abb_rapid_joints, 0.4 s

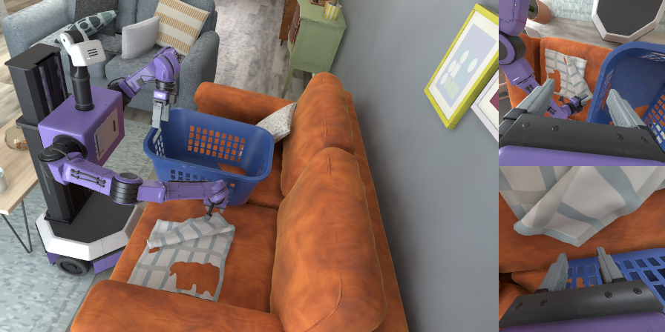R joints 99 20 62 60 -29 -73 -45, 642 -81 97, -1 38 -93, -100 -4 -1, 52. L joints 135 22 93 90 101 110 -139, 379 -34 465, 0 -31 -95, 0 95 -31, 94. Torso joints 401. Camera 713 -1031 1202, 3 76 -65, 98 13 18
T_ROB_R: MoveAbsJ [99.4,20.0,62.2,59.7,-28.6,-73.3,-45.0], vmax, fine, tool0;
T_ROB_R: g_MoveTo 51.6;
T_ROB_L: MoveAbsJ [134.6,22.1,93.5,89.9,101.2,109.9,-139.0], vmax, fine, tool0;
T_ROB_L: g_MoveTo 94.0;
Set_torso [401.1];

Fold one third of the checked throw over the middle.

T_ROB_R: MoveAbsJ [99.0,19.1,62.2,58.5,-28.6,-73.1,-45.1], vmax, fine, tool0;
